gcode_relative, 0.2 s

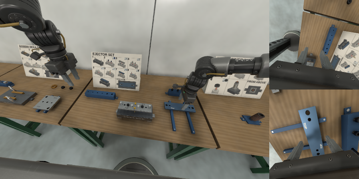R 519 -283 72, 0 0 -100, 100 -5 0, 76. L 453 345 284, 0 0 -100, 100 -6 0, 40. Base. Camera 131 7 579, 69 6 -72, 9 -100 0

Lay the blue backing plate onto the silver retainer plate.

T1 G91 G1 X0.2 Y0.0 Z-5.2 A0.0 B0.0 C0.0 S72.9
